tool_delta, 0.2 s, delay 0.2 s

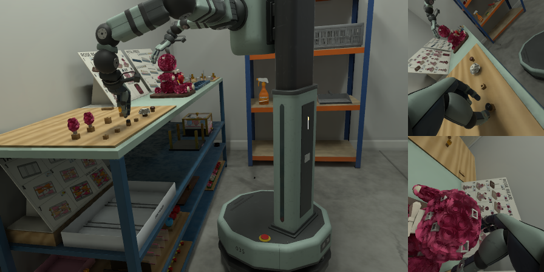R -238 58 1733, -12 98 17, -83 0 -56, 81, tips 12 -10 103, 18 89 104, 4 89 105, -11 90 102. L -275 194 994, 0 100 0, 1 0 -100, 14, tips 13 -20 104, 13 -58 105, 6 -36 62, -8 -34 55. Base. Camera 1026, -2 28 96, 100 7 0

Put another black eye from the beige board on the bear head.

R500500500t500501500i500501500m500500500r500500500 L500501516500500500501t500500500i500499500m500500500r500500501 B500500500
